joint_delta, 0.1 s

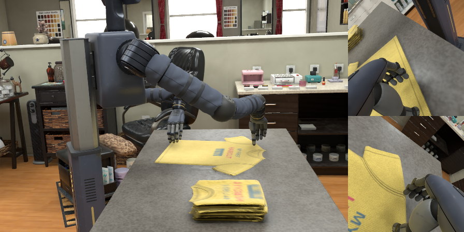R joints 53 17 -61 61 64 -50 -21, 643 -43 36, 0 0 -100, 62 79 0, 60, tips 15 9 124, 21 84 126, 4 85 125, -12 85 122, -27 87 110. L joints 19 45 -40 108 83 -90 -85, 335 182 35, 0 0 -100, 59 80 0, 60, tips 15 -10 125, 21 -84 126, 4 -85 125, -12 -85 122, -28 -87 109. Torso joints 753. Base. Camera -296 -1421 543, 36 90 -23, 92 -38 -4

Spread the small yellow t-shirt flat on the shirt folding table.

R494493499485502510487501t500500500i500500500m500500500r500500500l500500500 L494497495489492509488501t500500500i500500500m500500500r500500500l500500500 B500500500
